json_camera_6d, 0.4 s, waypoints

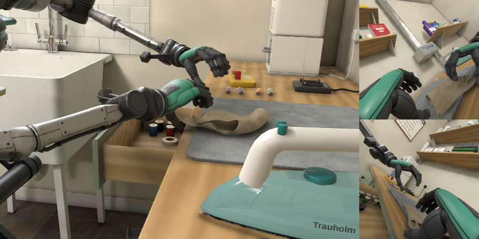R 27 -17 914, 45 49 75, 48 -83 26, 49, tips 23 10 125, 21 74 125, 4 74 125, -12 75 121, -28 76 109. L 80 -100 1026, 43 81 -39, -39 56 73, 52, tips 15 -13 124, 21 -80 125, 4 -80 125, -13 -81 122, -27 -83 109. Camera 471, 3 -95 -31
{"right": {"position": [0.027, -0.017, 0.914], "rotation": [-0.754, -0.243, 0.611, 0.483, -0.834, 0.265], "gripper": 0.049, "thumb": [0.023, 0.010, 0.125], "index": [0.021, 0.074, 0.125], "middle": [0.004, 0.074, 0.125], "ring": [-0.012, 0.075, 0.121], "little": [-0.028, 0.076, 0.109]}, "left": {"position": [0.080, -0.100, 1.026], "rotation": [-0.815, 0.162, -0.557, -0.389, 0.561, 0.731], "gripper": 0.052, "thumb": [0.015, -0.013, 0.124], "index": [0.021, -0.080, 0.125], "middle": [0.004, -0.080, 0.125], "ring": [-0.013, -0.081, 0.122], "little": [-0.027, -0.083, 0.109]}}

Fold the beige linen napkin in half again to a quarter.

{"right": {"position": [0.032, -0.015, 0.914], "rotation": [-0.754, -0.228, 0.616, 0.470, -0.842, 0.263], "gripper": 0.032, "thumb": [0.009, 0.034, 0.121], "index": [0.021, 0.074, 0.125], "middle": [0.004, 0.074, 0.125], "ring": [-0.012, 0.075, 0.121], "little": [-0.027, 0.076, 0.109]}, "left": {"position": [0.083, -0.098, 1.027], "rotation": [-0.815, 0.159, -0.558, -0.391, 0.560, 0.731], "gripper": 0.052, "thumb": [0.015, -0.014, 0.124], "index": [0.021, -0.081, 0.125], "middle": [0.004, -0.080, 0.125], "ring": [-0.013, -0.081, 0.122], "little": [-0.027, -0.083, 0.109]}}
